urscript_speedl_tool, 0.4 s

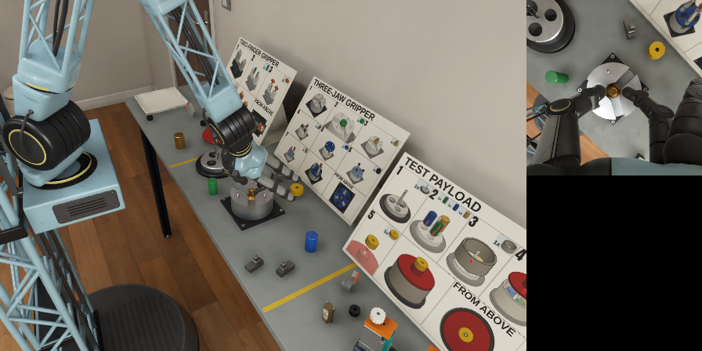R -29 681 863, 14 90 40, 95 -1 -31, 27, tips 0 -26 176, 30 123 158, 0 24 178, -30 124 157. Camera 784, 0 61 79, 100 0 0

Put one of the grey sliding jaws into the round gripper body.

speedl(in_tool([0.018, -0.007, -0.022, 0.00, 0.00, 0.00]), a=5)
rq_move(216)
set_thumb([0.000, 0.006, 0.000])
set_index([0.000, -0.004, 0.003])
set_middle([0.000, -0.008, -0.002])
set_ring([0.000, 0.000, 0.000])
